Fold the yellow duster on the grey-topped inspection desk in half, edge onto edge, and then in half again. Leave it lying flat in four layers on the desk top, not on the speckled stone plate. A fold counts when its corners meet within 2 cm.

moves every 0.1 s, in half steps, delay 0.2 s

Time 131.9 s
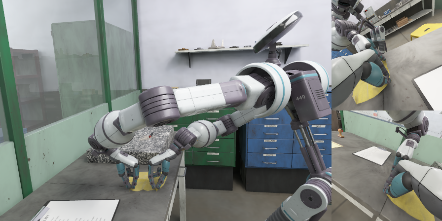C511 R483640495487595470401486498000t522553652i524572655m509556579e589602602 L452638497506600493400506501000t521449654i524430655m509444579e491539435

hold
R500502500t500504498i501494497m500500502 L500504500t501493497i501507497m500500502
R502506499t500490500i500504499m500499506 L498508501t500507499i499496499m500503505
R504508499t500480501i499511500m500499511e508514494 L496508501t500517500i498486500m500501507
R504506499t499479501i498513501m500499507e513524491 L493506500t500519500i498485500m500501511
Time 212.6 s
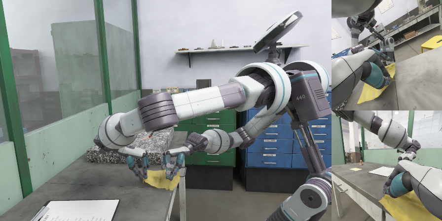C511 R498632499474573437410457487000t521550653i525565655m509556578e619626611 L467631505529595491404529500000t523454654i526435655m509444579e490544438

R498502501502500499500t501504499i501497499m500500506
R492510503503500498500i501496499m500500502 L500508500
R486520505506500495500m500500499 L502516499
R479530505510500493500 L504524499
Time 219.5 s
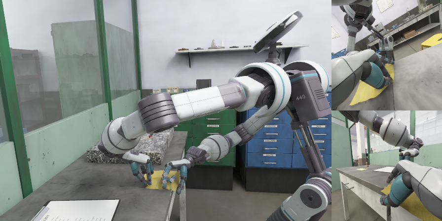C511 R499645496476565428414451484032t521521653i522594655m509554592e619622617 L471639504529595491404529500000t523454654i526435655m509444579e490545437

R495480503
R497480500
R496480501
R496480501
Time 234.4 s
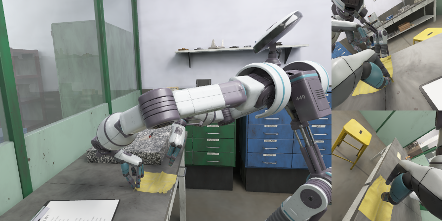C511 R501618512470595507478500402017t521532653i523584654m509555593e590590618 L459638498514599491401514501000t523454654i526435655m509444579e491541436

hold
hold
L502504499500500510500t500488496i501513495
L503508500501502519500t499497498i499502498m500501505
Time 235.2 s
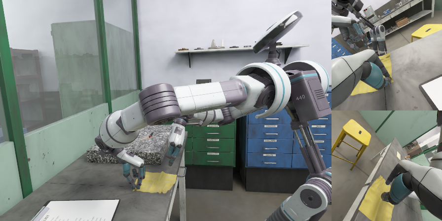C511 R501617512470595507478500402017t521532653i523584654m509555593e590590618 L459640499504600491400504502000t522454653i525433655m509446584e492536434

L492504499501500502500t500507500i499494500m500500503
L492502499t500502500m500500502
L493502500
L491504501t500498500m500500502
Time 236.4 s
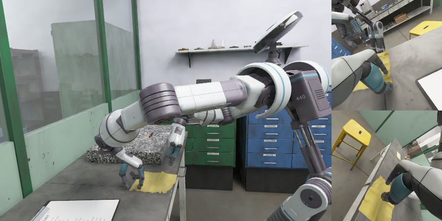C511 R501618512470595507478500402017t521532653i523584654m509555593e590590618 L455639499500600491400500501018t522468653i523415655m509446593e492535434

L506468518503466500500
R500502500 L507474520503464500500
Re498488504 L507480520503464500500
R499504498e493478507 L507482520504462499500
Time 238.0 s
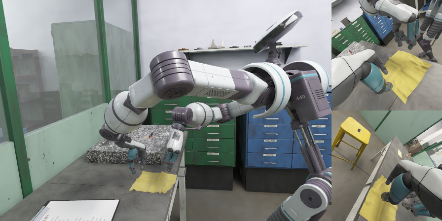C511 R499624509472596507475500403017t521532653i523584654m509555593e587587617 L460625514501600498444499417017t522468653i523416655m509446593e503512423

R497512495500502500500 L505498514502468503500
R497510495 L504498512501472502500
R498508497499502498500 L504500509501478502500
L503500508501486502500
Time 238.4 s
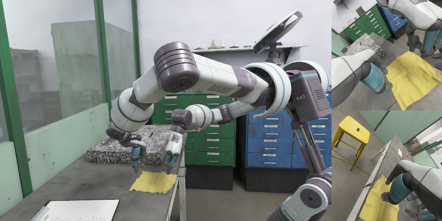C511 R498626508473596507474500403017t521532653i523584654m509555593e587588616 L461625517500600499463500407017t522468653i523416655m509446593e505508422

R500502500 L501500504501494502500
hold
L500500500
hold
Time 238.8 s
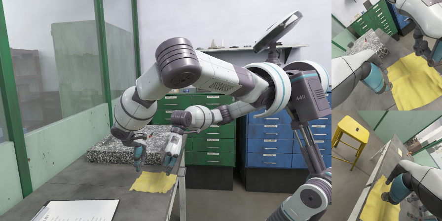C511 R498627507474596507473500404017t521532653i523584654m509555593e587589615 L462625518499600500474500403017t522468653i523416655m509446593e507505421

R500502500 L500504500
R500512500498502494500 L497518502500502500500
R497526500498506487500 L496536505500506497500
R496540501496506484500 L496548508500506497500
R496548501496506484500 L495550506500506500500
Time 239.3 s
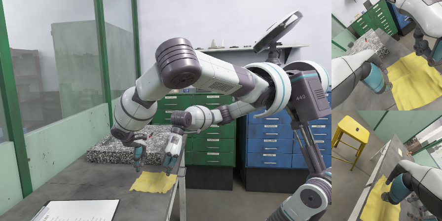C511 R498629507476597507472500404017t521532653i523584654m509555593e587590614 L462627519499600500473500404017t522468653i523416655m509446593e505509422

R498546501496504488500 L496546505500504500500
R500538500498502494500 L500538503500504500500
R500528500 L500528500
R500522500 L500522500
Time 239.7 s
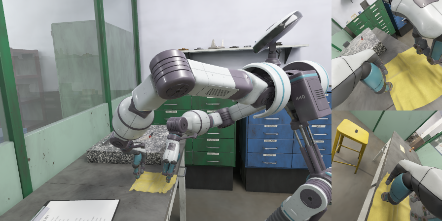C511 R498637507486599505469501405017t521532653i523584654m509555593e587593611 L461636520501600500470500405017t522468653i523416655m509446593e502514424

R500516500 L500516500
R500516500 L500512500
Ri500501501 Li500499500
hold
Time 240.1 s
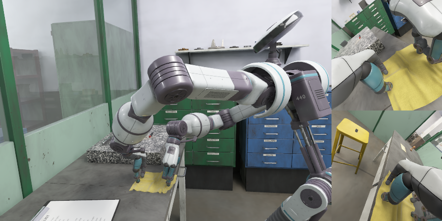C511 R498641507486599504469500405016t521532653i523583654m509555593e588595610 L461640520500600500469501405017t522468653i523416655m509446593e500517425

Rt501499500i500502501
Rt501500500
Rt501503500i500501501 Lt500498500i500500501
R500514503t501506500i500497501 L499510498t499495500i500503500
R500512503 L499512498t500495500i501504500
Rt500505500i500495500 Lt500495500i501505500
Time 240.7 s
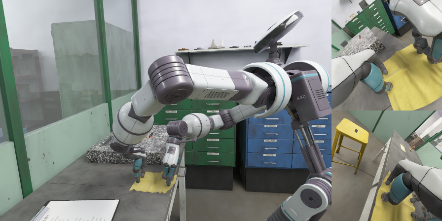C511 R498641507486599504469499405016t521532653i523583654m509555593e588595610 L461640520500600501469501405017t522468653i523417655m509445593e500518425

Rt500504500i501494500 Lt500495500
Rt500503499i501493498m500500499 Lt500495500i500505500
Rt501508498i502488497m500500496 Lt500499500i500502500
Rt501511497i503485496 Lt500495499i501507499m500500498
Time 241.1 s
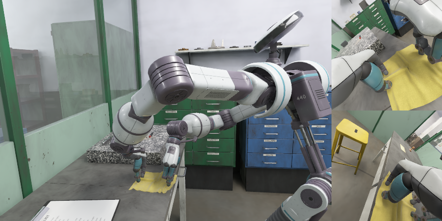C511 R498641507486599503469499405009t521538653i523581656m509555593e589596610 L461640521500600501469501405010t522462653i523419655m509445593e500518425

Ri502488497m500500496 Lt501491497i502512497m500501496
Rm500500496 Lt501489497i502514497
Rm500500496 Lm500500496
Rt500501500i500499500m500500496 Lm500500496
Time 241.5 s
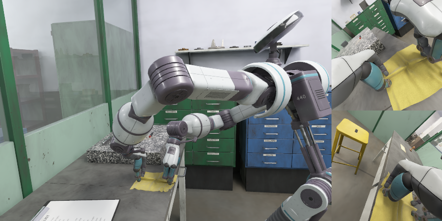C511 R498641507486599504469499405000t523549651i525567652m509555588e588596610 L461640521500600501469501405000t522455652i524428653m509446590e500518425

Rt500499500m500500496 Li500502499m500500496
R500506503t500499501i500501501 Lm500500496
R500500503t499495501i499505501m500500501 Lt500495499i501504499m500500496
R498492504t499488502i498513502m500498505 Li501505499m500500496
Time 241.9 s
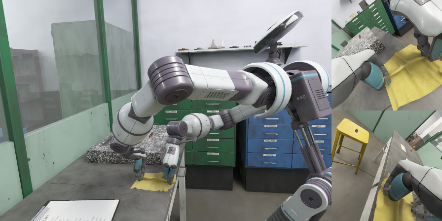C511 R498641507486599504469500405000t522549651i525568652m509555584e588595610 L461640521500600501469501405000t522452651i525431653m509446586e500518425

R497484502496500498500t499483502i497517502m500498506 Lt500495499m500500496
R497480502492500496500i498514501m500498505 Lm500499497
R499484506492500496500m500500503 Lt500494498i501506498
R499488506m500500503 Lm500499499
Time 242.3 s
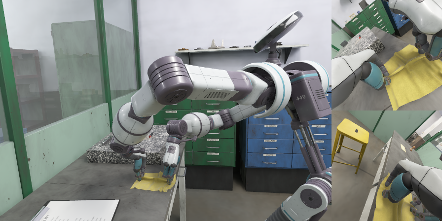C511 R498639507487599503469499405012t521535653i523582655m509553588e588595611 L461640521500600501469501405000t522452651i525431653m509446580e500518425

R501492504m500501502e497490507 Lm500499499
R500496503m500501502
R498500504
Rm499501501
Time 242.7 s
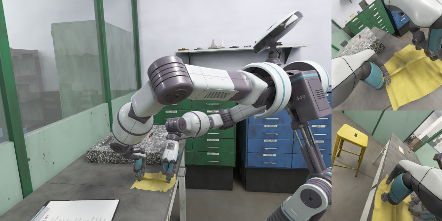C511 R498637508489599500469496405019t521530653i522587655m509553591e589595612 L461640521500600501469501405000t522451651i525431653m509444579e500518425

hold
hold
hold
hold
hold
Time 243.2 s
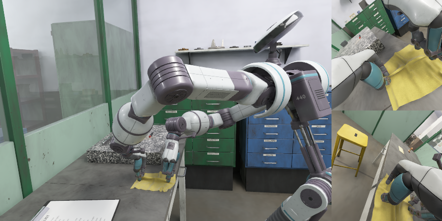C511 R498637509489599500469497405020t521530654i522587655m508554592e589594612 L461640521500600501469501405000t522451651i525431653m509444579e500518425

hold
R492500503500498497500t500501500
R486500508500496497500t500505499i500497500
R484506509500496497500t500501500i500499500
R487514507500496497500t500502500
R492518503t500499500i500499500
R496520501i500499500
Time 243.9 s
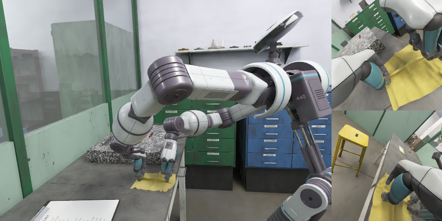C511 R496637510490600500471497404016t521533653i523585655m508554592e588593611 L461640521500600501469501405000t522451651i525431653m509444579e500518425

R498520501t500499500
R498518501
R498512501
R499510498
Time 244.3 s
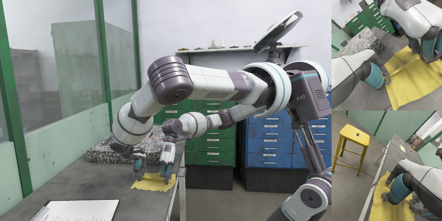C511 R495641510491600500472498404017t521532653i523585655m508554592e588595610 L461640521500600501469501405000t522451651i525431653m509444579e500518425

hold
hold
R498510501t501500500
hold
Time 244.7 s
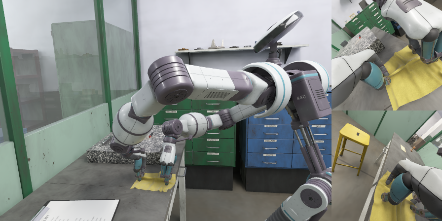C511 R496641510491600501472498404018t521531653i523585655m508554592e588595610 L461640521500600501469501405000t522451651i525431653m509444579e500518425

Rt501501500i500499500
R498512501t501504500i501496500
hold
R500514503t501505500i501495500
R499514506t501505500i500495500
R499514506t501505500i500495500
R499516506t501505500i500494500
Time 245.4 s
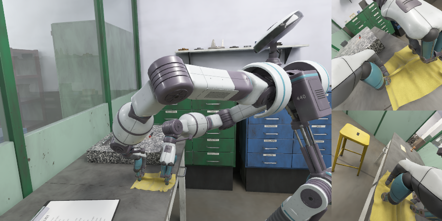C511 R496641510491600501472498404015t521532653i523583655m508554592e588595610 L461640521500600501469501405000t522451651i525431653m509444579e500518425

R499516506t501505500i501494500
R500516507t501506500i501493500
Rt501506499i501492499
R500518510t500506500i501490499
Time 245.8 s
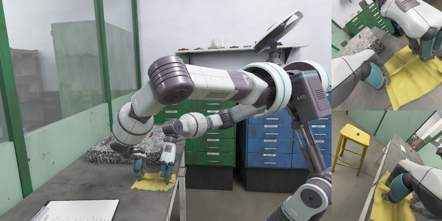C511 R496641511491600500472497404009t521537654i523580656m508554592e588595611 L461640520500600501469501405000t522451651i525431653m509444579e500518425

Rt500505500i502489499
R501518512t500504500i502489499
R501518512t500505500i502487499
Rt500505500i502487498
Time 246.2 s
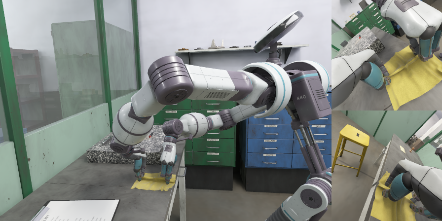C511 R496641511490600499472496404001t521543653i523576657m508554593e589596611 L461640520500600501469501405000t522451651i525431653m509444579e500518425

R500518510t500505500i502488498
Rt500505500i502491498
Rt500501500i501496499
Rt500506498i501490497m500500499
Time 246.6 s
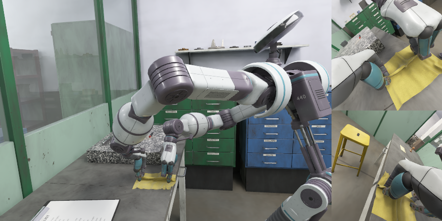C511 R496641512491600499472497404000t521548654i525568656m508554593e589595612 L461640520500600501469501405000t522452651i525431653m509444579e500518425

Rt501510496i502485495m501500496
Rt501513496i502483494
R496516505m500500496
Ri503484495m500500496
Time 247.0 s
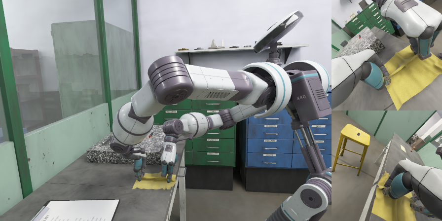C511 R496641512491600500472497404000t521548653i525566655m509554589e589595612 L461640520500600501469501405000t522451651i525431653m509444579e500518425

Rm500500496
Rm500500496
Rm500500496
Rm500500496
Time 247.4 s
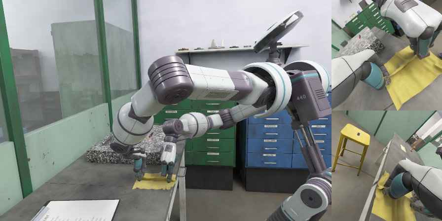C511 R496641512491600500472498404000t522548653i526567656m509554585e589595612 L461640520500600501469501405000t522452651i525431653m509444579e500518425

Rm500500496
Rm500501497
hold
Rm500501499
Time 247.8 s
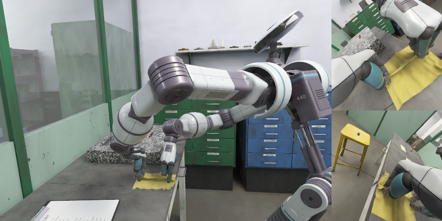C511 R496641512491600500472498404000t522548653i526567656m509555579e589595612 L461640520500600501469501405000t522451651i525431653m509444579e500518425

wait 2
R498504501 L500498497
R498490497501498502500 L499488496499498498500
R497478492501496504500 L499478491500494500500
R497470490501494504500 L498472484500492500500
R500474490501494504500 L500474483500494500500
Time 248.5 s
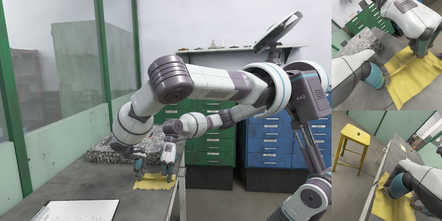C511 R496641512491600501472498404000t522548654i526566656m509556579e589595612 L461640520501600500469500405000t522451651i525431653m509444579e501517424

R500480490501494504500 L499478486500494500500
R499480488502494506500 L497478485500494500500
R497470485500492507500e488480501 L494470482500492500500
R498456480501488512500 L492456471500488500500
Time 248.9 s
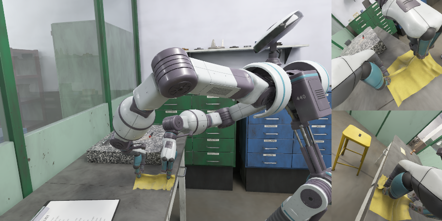C511 R496635510487599501477498403000t521548654i526566656m509556579e587592611 L461634517500600500474500403000t522451651i525431653m509444579e504511422

R497448475503484515500 L492446461500484500500e541466468
R498446470503482515500e477456499 L491442453500480500500e552476455
R498450470502482516500e475442506 L492450451500480500500e551480458
R497464475501484514500e482456506 L492464459500482500500e539478472
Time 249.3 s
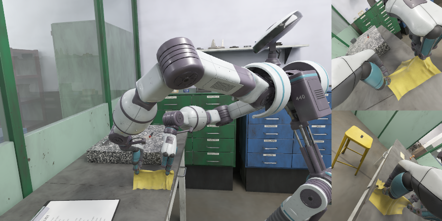C511 R494626506478598501486498401000t521548654i526566656m509556579e583585611 L459624510500600500483500401000t522451651i525431653m509444579e512504416

R497478482500488510500 L495478472499488498500e528488480
R497490492 L497490485499494498500
R498496497500498503500
hold
